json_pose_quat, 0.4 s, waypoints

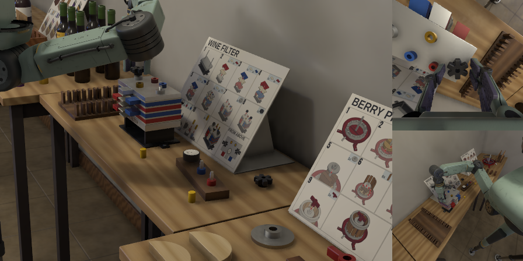R 532 266 189, 0 0 -100, -82 57 0, 54. Base. Camera 664 -1549 655, 2 94 -34, 100 -1 3
{"arm": {"position": [0.532, 0.266, 0.189], "rotation": [0.002, 0.464, -0.886, -0.001], "gripper": 0.054}, "base": [0.000, 0.000, 0.000]}

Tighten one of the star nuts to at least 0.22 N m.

{"arm": {"rotation": [0.002, 0.462, -0.887, -0.001], "gripper": 0.041}}
